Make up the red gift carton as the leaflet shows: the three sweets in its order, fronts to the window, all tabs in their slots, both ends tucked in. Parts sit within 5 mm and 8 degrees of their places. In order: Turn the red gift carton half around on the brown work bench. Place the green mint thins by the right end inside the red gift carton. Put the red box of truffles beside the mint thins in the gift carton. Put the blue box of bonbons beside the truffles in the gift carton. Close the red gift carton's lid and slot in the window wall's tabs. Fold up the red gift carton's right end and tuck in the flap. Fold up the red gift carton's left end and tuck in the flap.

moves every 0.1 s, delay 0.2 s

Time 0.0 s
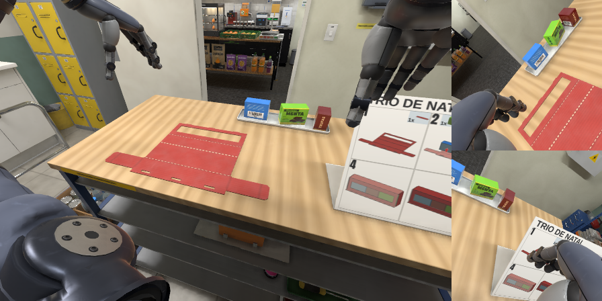C538 R544526313500600500563500578096t515488623i521606624m504606625r487607622l472604602e587505245 L444527364500600500437500422096t515512623i521394624m504394625r487393622l472396602e384529303 E539538

hold
E490499
E465498
E434495
E411494
E409494
E430495
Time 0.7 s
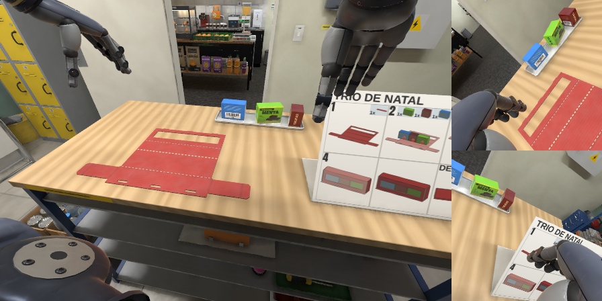C537 R525526321500600500545500590096t515488623i521606624m504606625r487607622l472604602e581506265 L415528350500600500456500410096t515512623i521394624m504394625r487393622l472396602e371529277 E526537

hold
hold
hold
hold
hold
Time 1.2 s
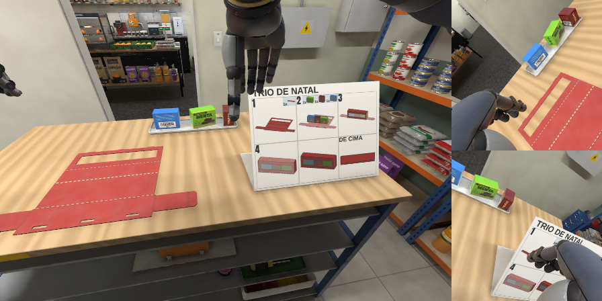C536 R501527326500600500522500598096t515488623i521606624m504606625r487607622l472604602e570506284 L388528327500600500478500402096t515512623i521394624m504394625r487393622l472396602e363530245 E512536

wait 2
R500498500 L500498500
R500494500e500494500 L500494500e500494500
R500487500e500487500 L500487500e500487500
R501481499e500481500 L500481499e500481500
R501476499e500478499 L501476499e501477500
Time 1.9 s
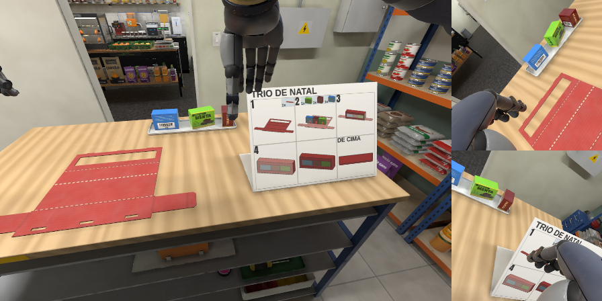C536 R501526326500600500522500598096t515488623i521606624m504606625r487607622l472604602e570506284 L388528327500600500479500402096t515512623i521394624m504394625r487393622l472396602e363529245 E512536

R500475500e499477499 L501474500e501475500
R500476500e499478500 L500476500e501476500
R500478500e500479500 L500478500e500479500
R500480500e500479500 L500479500e500480500
R500480500e500479500 L500480500e500480500
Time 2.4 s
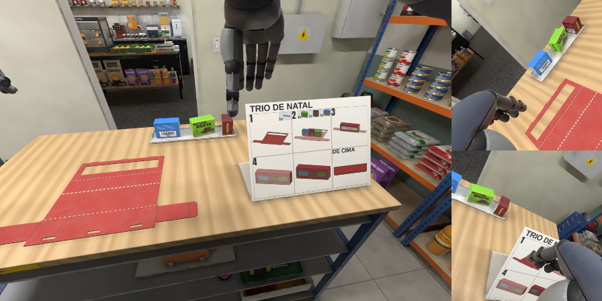C536 R501525326500600500522500598096t515488623i521606624m504606625r487607622l472604602e569505284 L388526326500600500479500402096t515512623i521394624m504394625r487393622l472396602e363528245 E512536

R501479500e500480500 L500480500e500480500
R501480500e500480500 L501480500e500480500
R500481500e500480500 L501480500e500480500
R500480499e500480500 L500480500e500480500
R500481499e500481500 L500481500e500481500
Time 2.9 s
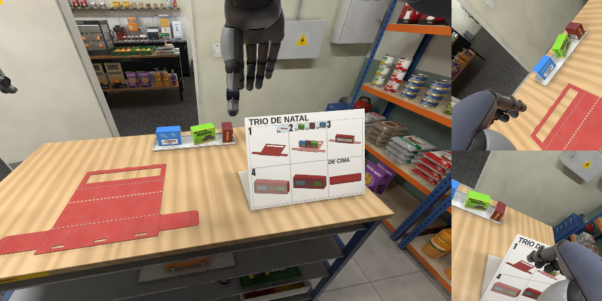C536 R501525326500600500522500598096t515488623i521606624m504606625r487607622l472604602e570505284 L388526327500600500479500402096t515512623i521394624m504394625r487393622l472396602e363528245 E512536

R500482500e500481500 L500481499e500482500
R500482500e501481501 L500482499e499482500
R501485500e502482502 L500485500e498485500
R501491500e502488502 L500491500e498491500
hold
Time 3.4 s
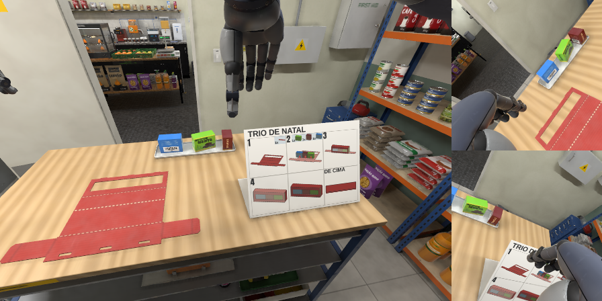C536 R501526326500600500522500598096t515488623i521606624m504606625r487607622l472604602e570506284 L388528326500600500479500402096t515512623i521394624m504394625r487393622l472396602e363529245 E512536

hold
hold
hold
hold
B500500503
B500500511
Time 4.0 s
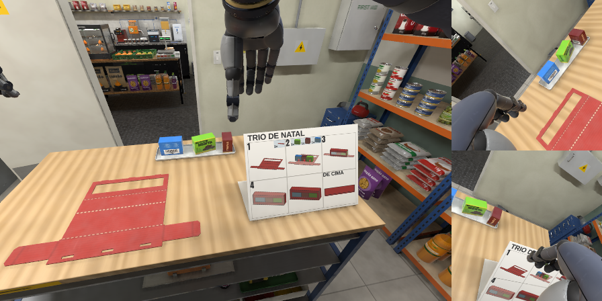C536 R501527326500600500522500598096t515488623i521606624m504606625r487607622l472604602e570506284 L388528326500600500479500402096t515512623i521394624m504394625r487393622l472396602e362530245 E512536

B500500524
R498500500 B500500538
B500500550
L498500498 B500500560
R499499499 L498500498 B500500567
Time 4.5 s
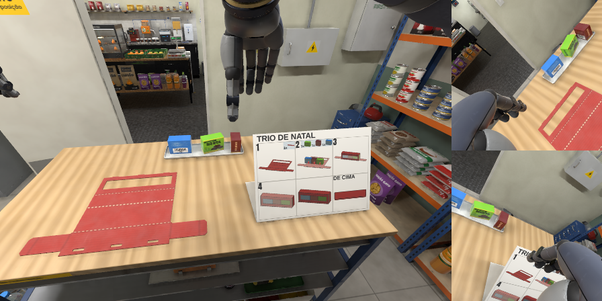C536 R501527326500600500522500598096t515488623i521606624m504606625r487607622l472604602e568506286 L388528326500600500479500402096t515512623i521394624m504394625r487393622l472396602e361530242 E512536

B500500572
R500499499 B500500575
B500500575
B500500572
B500500567
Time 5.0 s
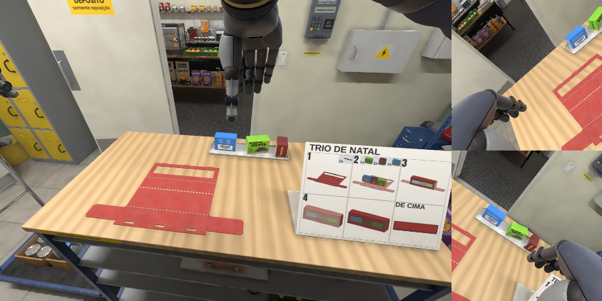C536 R501527326500600500522500598096t515488623i521606624m504606625r487607622l472604602e568506287 L388528326500600500479500402096t515512623i521394624m504394625r487393622l472396602e362530241 E512536

B500500559
B500500549
R502500500 L502499500 B500500538
B500500525
R502500500 L502500501 B500500511
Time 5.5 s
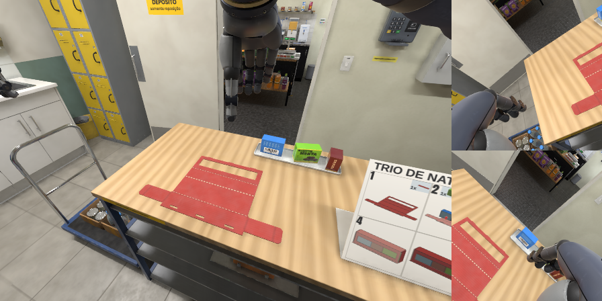C536 R501527326500600500522500598096t515488623i521606624m504606625r487607622l472604602e569506286 L388528326500600500479500402096t515512623i521394624m504394625r487393622l472396602e362530243 E512536

R503500500 L503500502
hold
L501499500
hold
hold
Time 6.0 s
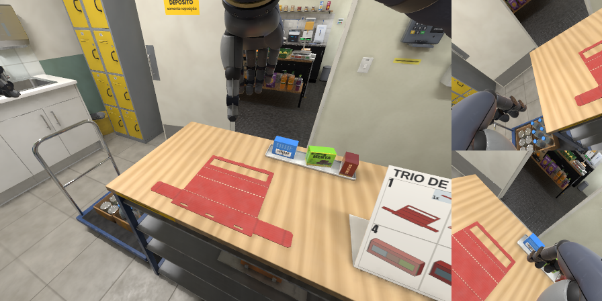C536 R501527326500600500522500598096t515488623i521606624m504606625r487607622l472604602e570506284 L388528327500600500479500402096t515512623i521394624m504394625r487393622l472396602e362530245 E512536

hold
hold
hold
E499505
E496523
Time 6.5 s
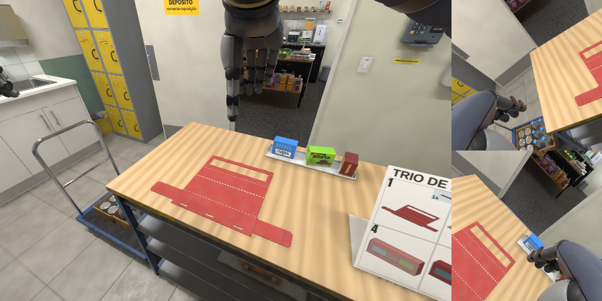C536 R501527326500600500522500598096t515488623i521606624m504606625r487607622l472604602e570506284 L388528327500600500479500402096t515512623i521394624m504394625r487393622l472396602e363530245 E512536

E493544
E492554
E493543
hold
hold
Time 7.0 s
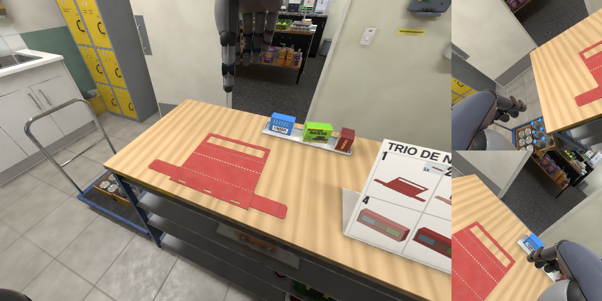C545 R499523328500600500519500598096t515488623i521606624m504606625r487607622l472604602e569503288 L386525326500600500481500402096t515512623i521394624m504394625r487393622l472396602e362526244 E511546

hold
hold
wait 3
R500500500500500501500
R498501500499500503500
R495502500499500505500
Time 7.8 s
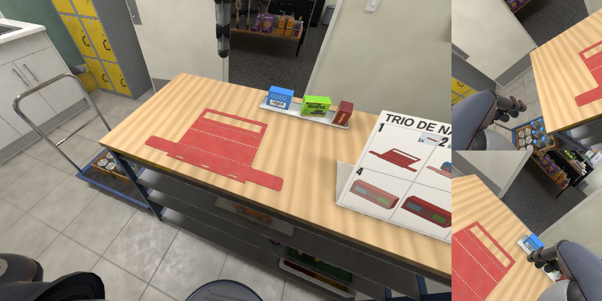C549 R498522329499600500518500598096t515488623i521606624m504606625r487607622l472604602e568502290 L385524325500600500482500402096t515512623i521394624m504394625r487393622l472396602e362525243 E510549

R492503501498500508500e504503501
R490503501497500512500e507505502
R487503501496500516500e509508503
R484503500494501519500e509510504
R482501499492502522500e510511504
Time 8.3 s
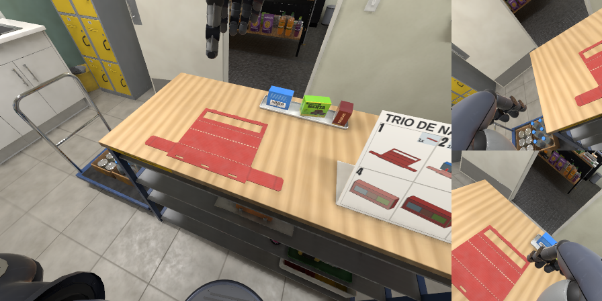C549 R492523329481598495517508598096t515488623i521606624m504606625r487607622l472604602e571504291 L385524325500600500482500402096t515512623i521394624m504394625r487393622l472396602e362525243 E510549

R479499498491502525500e512513505
R476497496489502528500e512515506
R474495494486503530500e512517506
R472493492482503531500e510520507
R471490490479502532500e508522508
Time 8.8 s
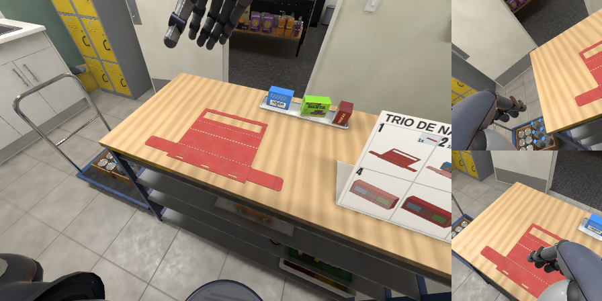C549 R478522327438576480511534593096t515488623i521606624m504606625r487607622l472604602e576512294 L385524325500600500482500402096t515512623i521394624m504394625r487393622l472396602e362525243 E510549

R469488487475501534500e507524509
R469485486472501534500e505527510
R472481486468502534500e501529511
R476477489464502534500e499531511
R483474495460502535500e499533510
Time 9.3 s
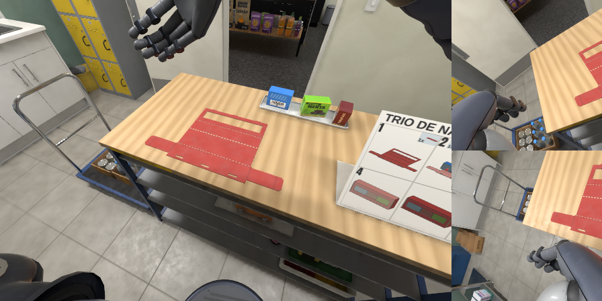C549 R461512319408511462481572567096t515488623i521606624m504606625r487607622l472604602e579524299 L385524325500600500482500402096t515512623i521394624m504394625r487393622l472396602e362525243 E510549

R491472502457502535500e498534509
R499473512454502534500e499535507
R506476521452502533500e498536506
R512483530450502532500e496538505
R517492539448502532500
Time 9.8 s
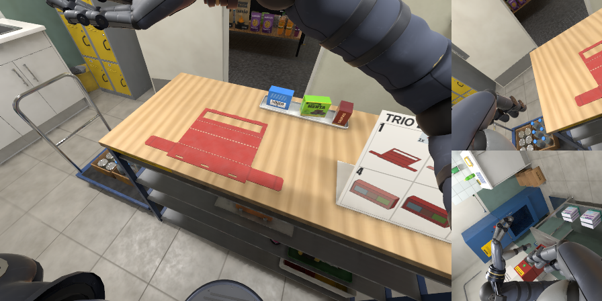C549 R457494324427433493432573505096t515488623i521606624m504606625r487607622l472604602e578542303 L385524325500600500482500402096t515512623i521394624m504394625r487393622l472396602e362525243 E510549

R522503545447503531500
R525516549446503530500
R526529550446503530500
R526541548447503529500e493536497
R525551543449504528500e495534495
